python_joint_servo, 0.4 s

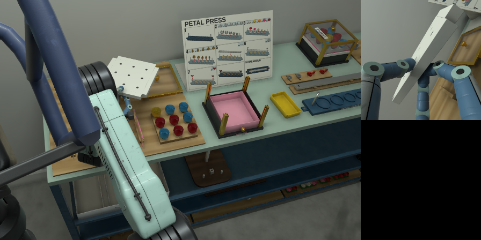R joints -1 49 116 -134 92 -5, 563 -169 195, 70 -71 11, 8 -8 -99, 8, tips 0 -17 143, 5 8 141, -5 8 141. Torso joints 272. Base. Camera -231 146 1030, 53 -39 -75, -52 -85 7
arm.servo_j([-0.019, 0.861, 2.023, -2.336, 1.602, -0.088])
arm.gripper.move(0.008)
arm.move_thumb(0.000, -0.017, 0.143)
arm.move_index(0.005, 0.008, 0.141)
arm.move_middle(-0.005, 0.008, 0.141)
torso.move(0.272)
base.move(0.000, 0.000, 0.000)

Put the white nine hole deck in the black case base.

arm.servo_j([-0.018, 0.862, 2.024, -2.337, 1.607, -0.085])
arm.gripper.move(0.010)
arm.move_thumb(0.000, 0.006, 0.129)
arm.move_index(-0.015, -0.008, 0.122)
arm.move_middle(0.014, -0.009, 0.123)
base.move(-0.045, -0.068, 0.059)
